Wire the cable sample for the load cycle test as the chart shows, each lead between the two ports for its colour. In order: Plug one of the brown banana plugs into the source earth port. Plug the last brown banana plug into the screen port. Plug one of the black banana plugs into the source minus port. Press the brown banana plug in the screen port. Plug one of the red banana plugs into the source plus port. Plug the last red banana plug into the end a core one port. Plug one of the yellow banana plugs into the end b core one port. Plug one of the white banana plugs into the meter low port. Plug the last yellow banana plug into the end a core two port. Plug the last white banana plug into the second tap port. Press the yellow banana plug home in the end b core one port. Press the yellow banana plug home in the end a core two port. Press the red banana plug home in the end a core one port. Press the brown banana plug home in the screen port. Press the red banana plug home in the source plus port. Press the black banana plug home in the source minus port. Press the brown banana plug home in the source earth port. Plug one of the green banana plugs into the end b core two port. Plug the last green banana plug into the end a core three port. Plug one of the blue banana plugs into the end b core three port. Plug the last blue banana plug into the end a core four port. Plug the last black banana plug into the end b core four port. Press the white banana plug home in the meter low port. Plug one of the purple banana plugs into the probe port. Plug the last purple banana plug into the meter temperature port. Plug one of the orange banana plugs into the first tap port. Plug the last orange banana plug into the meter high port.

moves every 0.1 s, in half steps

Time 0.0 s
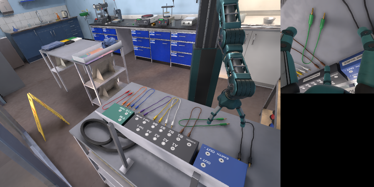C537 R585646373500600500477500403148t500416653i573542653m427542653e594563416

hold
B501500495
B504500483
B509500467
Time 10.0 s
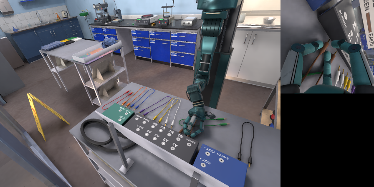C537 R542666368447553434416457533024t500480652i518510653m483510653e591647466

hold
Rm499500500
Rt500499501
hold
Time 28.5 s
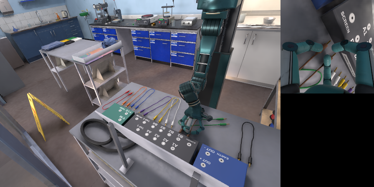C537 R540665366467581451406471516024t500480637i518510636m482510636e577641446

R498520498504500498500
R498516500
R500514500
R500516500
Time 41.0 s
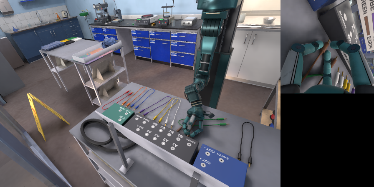C537 R542666368450550429415457529020t500481652i516509652m485509651e591648467

hold
Rt500499501m498501501
hold
Rt500501501i498499500m500500501
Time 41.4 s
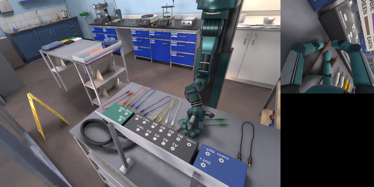C537 R542666368450550429415457529021t500481652i517510652m484509652e591648467

R498504500t500504500i496498500m503498500
Rt500505500m503498500
R500504500t500505500i496498500m504498500
Rt500499500i496498500m499500500
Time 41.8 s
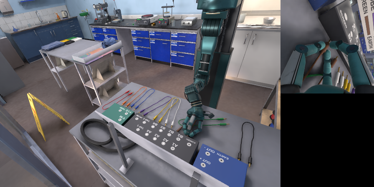C537 R542667368450550429415457529013t500485653i513507652m487508653e591648467

Rt500499500i496498500
Ri496498500
Ri496498500
Ri496498500
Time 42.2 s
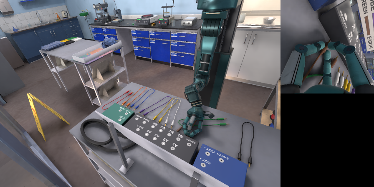C537 R542666368450550429415457529011t500484652i508505653m486508652e591648467

Ri496497500
Rt500501499i499499499
Rt500504498i496498497m504498498
Rt500506498i495497496m506497497
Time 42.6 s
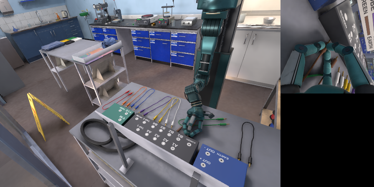C537 R542667368450550429415456529007t500485652i505503651m487508651e591648467

R500502500
R500494500
R500486500i498499499
R498482498m504497498
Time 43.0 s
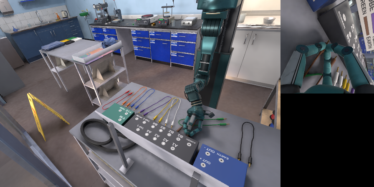C537 R542665368450550429415457529002t500488651i503502650m489506650e591648467

R500480500t500501499i500500501m501499500
R500480500
R500482500t500500501i502501502m498501502
Rt500503501i500500502m501499502
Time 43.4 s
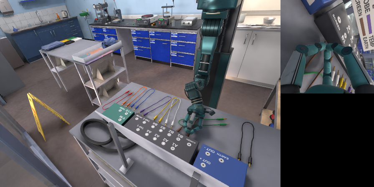C537 R542661369450550429415457529004t500487652i504502651m488507652e590647466

R498496500m502499501
Rt500505500m504498500
Rt500506500m505497500
Rt500499500i506503500m500500499
